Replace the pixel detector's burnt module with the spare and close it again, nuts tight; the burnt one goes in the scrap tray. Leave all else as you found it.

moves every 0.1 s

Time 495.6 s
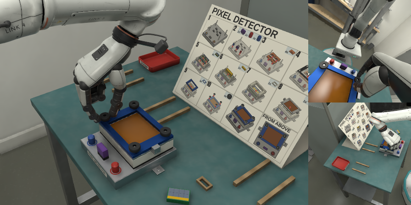C536 R466627416500600501411501455008t521545676i522587678m509562597r486557586l471556577e425548360

Rm500500496r499501496l500501497
Rm500500496l500501497
Rm500501496r500502498l500501498
hold
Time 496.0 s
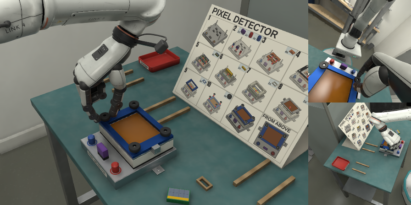C536 R466627416500600501411501455009t521545676i522587678m509563591r486558581l470558573e425548360

hold
Rm500501499r499502499l500501499
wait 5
R499499499
hold
hold
R500499499500498500500
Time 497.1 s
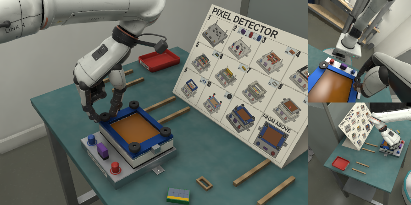C536 R466627416500600501411501455010t522544676i522587678m509564589r485561580l469560572e425548360

R500499499500490500500
R500499499500481500500
R499499499500476500500
R499500499500475500500
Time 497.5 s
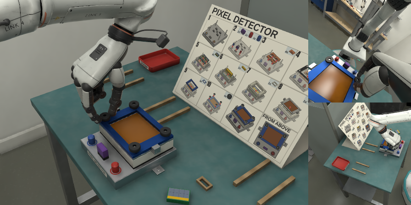C536 R466627416500600502421501438010t522545676i522587678m509564589r485561580l469560572e424548362

R500500499500473500500
R500499499499469500500
R499499500499464499500
R499499500499462499500
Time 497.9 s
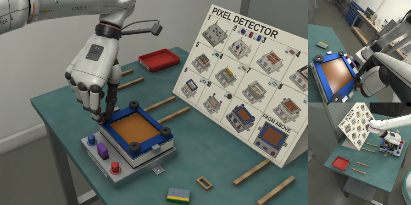C536 R467628416498600502462501407009t522545676i522587678m509564589r485561580l469560572e420547363

R500499499499464499500
R500499499500468499500
R500499500500469499500
R499499500500470500500
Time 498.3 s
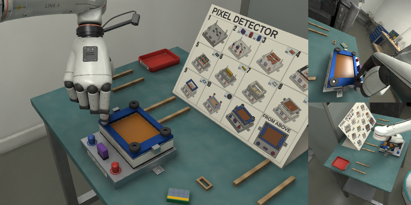C536 R467627417498600501514501401009t522545676i522587678m509564589r485561580l469560572e413544358

R499498499500473500500
R499498499500475499500
R499498499500475499500
R499498499500476499500
